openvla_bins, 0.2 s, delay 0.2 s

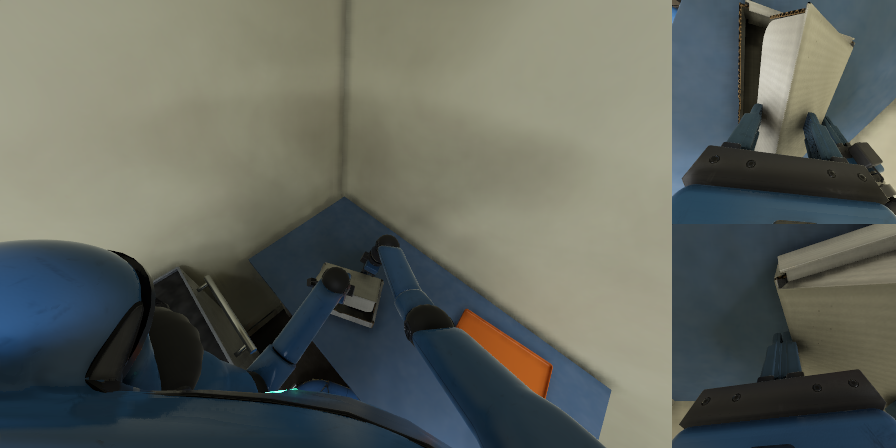R 117 196 959, -25 55 80, -40 69 -60, 2. L 23 239 838, 10 38 92, 30 -89 33, 59. Base. Camera 933, 0 -64 -77

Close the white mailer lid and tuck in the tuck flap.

128 128 128 128 128 128 17 126 137 132 128 128 129 189 128 128 128
